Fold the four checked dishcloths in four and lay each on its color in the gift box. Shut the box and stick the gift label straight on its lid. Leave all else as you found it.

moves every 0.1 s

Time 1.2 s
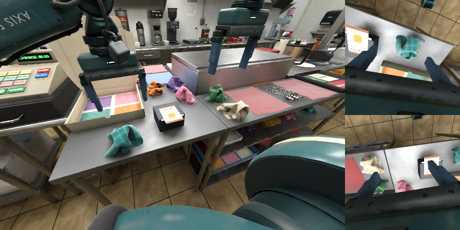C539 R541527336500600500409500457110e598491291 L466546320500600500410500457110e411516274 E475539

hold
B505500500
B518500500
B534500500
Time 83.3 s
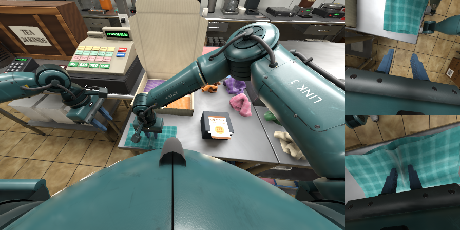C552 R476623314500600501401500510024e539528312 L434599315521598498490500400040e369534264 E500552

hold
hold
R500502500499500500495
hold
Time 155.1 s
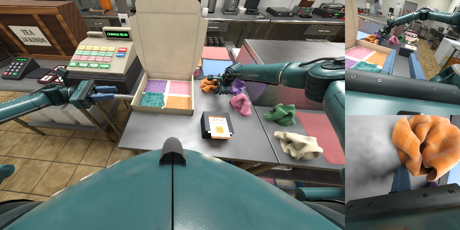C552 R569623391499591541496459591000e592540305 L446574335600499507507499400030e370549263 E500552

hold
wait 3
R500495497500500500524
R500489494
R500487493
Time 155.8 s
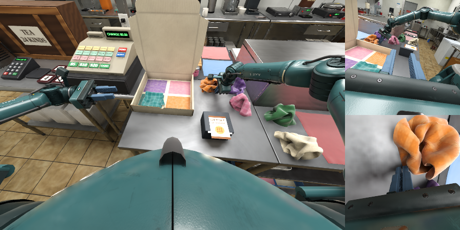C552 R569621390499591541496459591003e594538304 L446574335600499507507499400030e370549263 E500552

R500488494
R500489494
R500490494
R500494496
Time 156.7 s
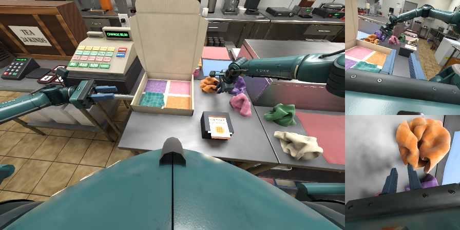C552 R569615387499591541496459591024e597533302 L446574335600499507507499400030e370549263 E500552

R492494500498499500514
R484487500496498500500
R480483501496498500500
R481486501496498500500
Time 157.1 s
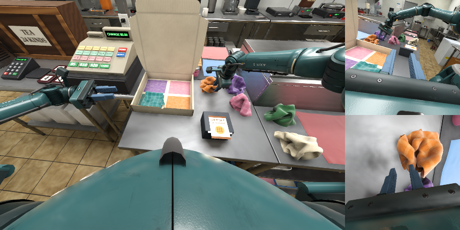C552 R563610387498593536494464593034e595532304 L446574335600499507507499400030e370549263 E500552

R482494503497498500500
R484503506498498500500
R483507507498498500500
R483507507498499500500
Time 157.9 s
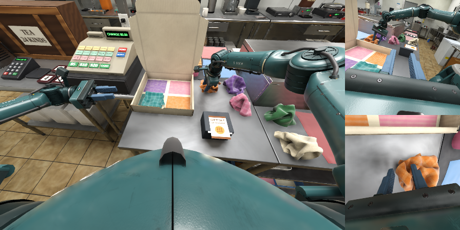C552 R550614392497595530490469595038e580537310 L446574335600499507507499400030e370549263 E500552

R500512505
R501512505
R499513504
R499512504
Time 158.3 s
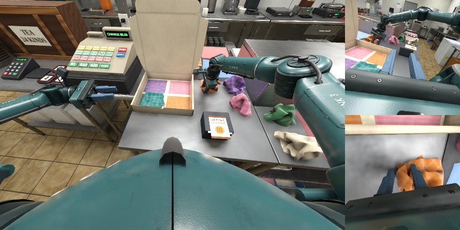C552 R550620394497595530490469595038e577542311 L446574335600499507507499400030e370549263 E500552

R499508502
hold
hold
hold
R500500501500500500462
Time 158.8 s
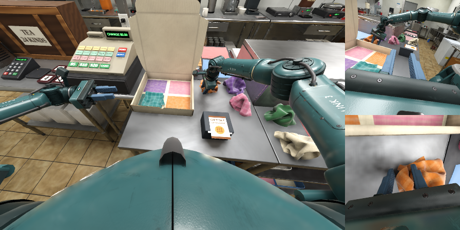C552 R550621395497595531490469595038e576544311 L446574335600499507507499400030e370549263 E500552

hold
R500501500
hold
R500501500
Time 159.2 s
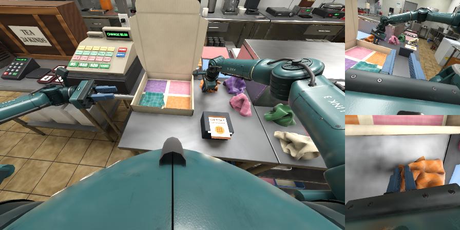C552 R550621395497595531490469595006e575544311 L446574335600499507507499400030e370549263 E500552

R500501500
R500501500
hold
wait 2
R500492499
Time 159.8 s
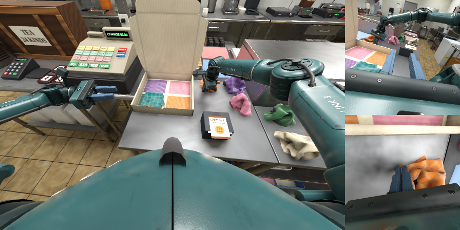C552 R550621395497595531490469595002e575544311 L446574335600499507507499400030e370549263 E500552

R499483498
R499478498
R499478498
R500479498e506482499 Le500500501
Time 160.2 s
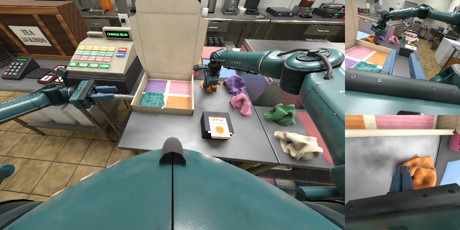C552 R550612394497595531490469595002e578538311 L446574335600499507507499400030e370549263 E500552

R501479498
R500478498
R499478498
R500478498
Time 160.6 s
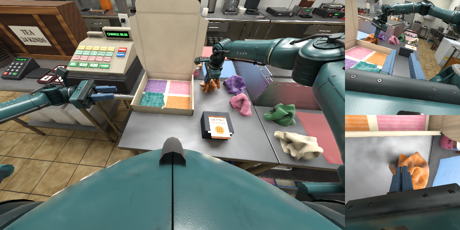C552 R549602393497595531490469595002e580531310 L446574335600499507507499400030e370549263 E500552

R501478499
R500478499
R499478498
R497475495499498500500
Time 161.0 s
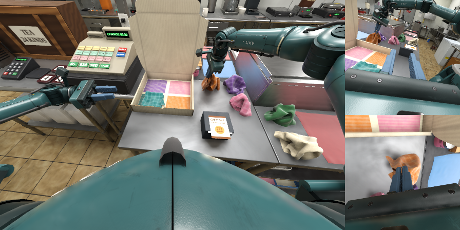C552 R549593392497595531490469595002e582526309 L446574335600499507507499400030e370549263 E500552

R495473491498497499500
R494472489497497499500
R493472490496496499500
R493472491496496500500
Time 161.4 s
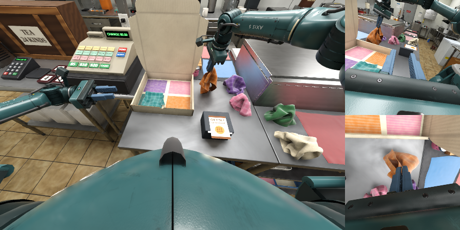C552 R547580388497596526484474595002e583520307 L446574335600499507507499400030e370549263 E500552

R493472491497496500500
R493472490497497499500
R493472490497496499500
R493472490497496499500
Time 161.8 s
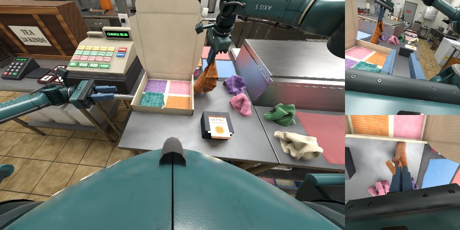C552 R544568384496597522478477595002e582514306 L446574335600499507507499400030e370549263 E500552

R494472491497497499500
R494472491497496499500
R493473490497496500500
R493472490497496500500e493485496
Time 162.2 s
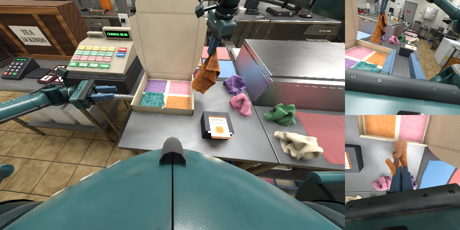C552 R541557380496598518473481595002e581509305 L446574335600499507507499400030e370549263 E500552

R493471490497496499500
R493470490497496499500
R492473490497497499500
R488481489497497499500
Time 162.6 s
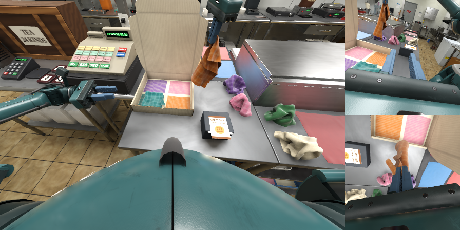C552 R537544375496599514468486594002e577503303 L446574335600499507507499400030e370549263 E500552

R483491487498496499500
R481496485498496499500
R481497484498496499500
R480496484498496499500
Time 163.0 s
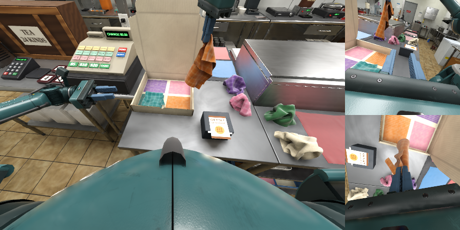C552 R529542369497599511462489592002e574501303 L446574335600499507507499400030e370549263 E500552

R479496484498496499500
R479496485498496500500
R480495485498496500500
R479495484498496499500
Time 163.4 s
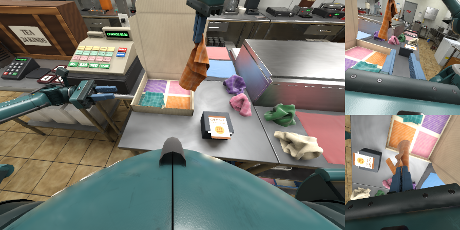C552 R520539362497600508456492590002e571499302 L446574335600499507507499400030e370549263 E500552

R479495484498496499500
R479495485498496499500
R479496486498496499500
R480496486498496499500
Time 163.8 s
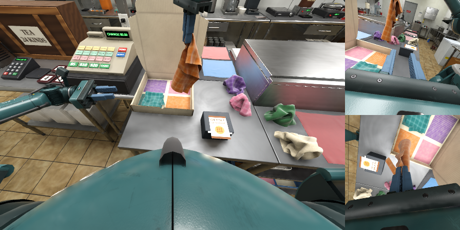C552 R511538355499600505451495587002e566497302 L446574335600499507507499400030e370549263 E500552

R480495486498496499500
R479495485498496499500e486493496
R479496484498496499500
R479496484498496499500
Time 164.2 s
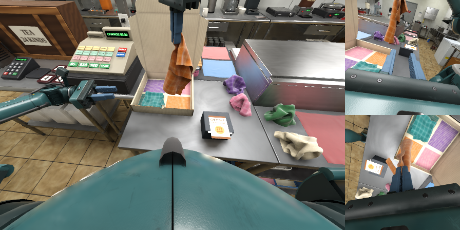C552 R502536349500600502446498584002e560494301 L446574335600499507507499400030e370549263 E500552

R481495486498497499500
R488497491
R496499497499499500500
hold
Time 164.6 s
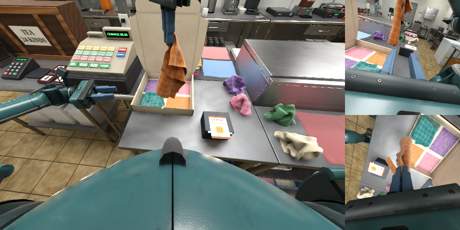C552 R497534346501600500444500583002e556494301 L446574335600499507507499400030e370549263 E500552

hold
hold
hold
hold
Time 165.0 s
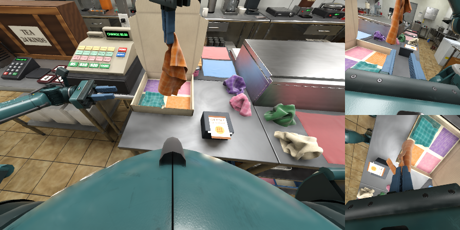C552 R497534346501600500444500583002e556494301 L446574335600499507507499400030e370549263 E500552

hold
hold
hold
hold
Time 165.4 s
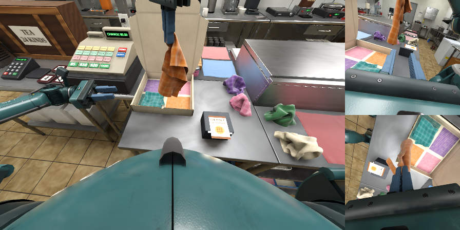C552 R497534346501600500444500583002e556494301 L446574335600499507507499400030e370549263 E500552

hold
hold
hold
hold
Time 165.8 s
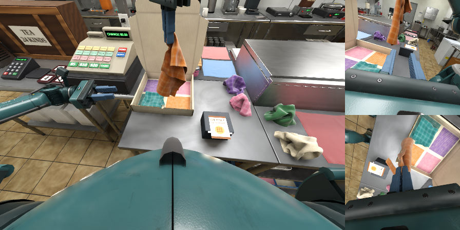C552 R497534346501600500444500583002e556494301 L446574335600499507507499400030e370549263 E500552

hold
hold
hold
hold
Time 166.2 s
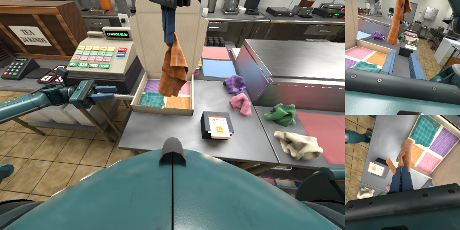C552 R497534346501600500444500583002e556494301 L446574335600499507507499400030e370549263 E500552

hold
hold
hold
hold
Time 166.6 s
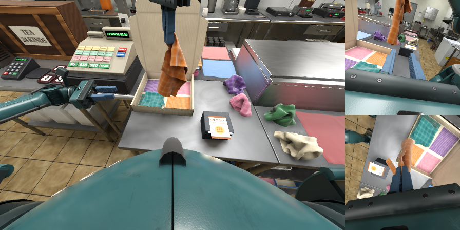C552 R497534346501600500444500583002e556494301 L446574335600499507507499400030e370549263 E500552

hold
hold
L513494504500503500496
L525488509500506500500
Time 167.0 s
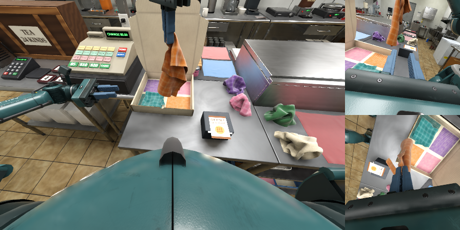C552 R497534346501600500444500583002e556494301 L448573336600499506505499400027e371550265 E500552

L530486510500507500500
L529486509500507500500e511500523
L528486509500506500500e513498526
L529485511500506500500
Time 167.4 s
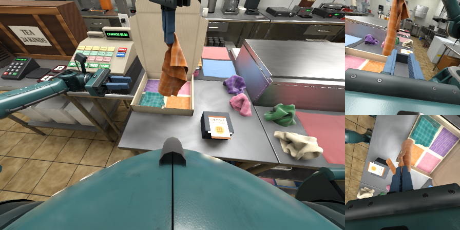C552 R497534346501600500444500583002e556494301 L462566341600499494494499400026e376550275 E500552

L530486511500507500500
L530486510501507500500
L528486510501507500500
L528487511500506500500
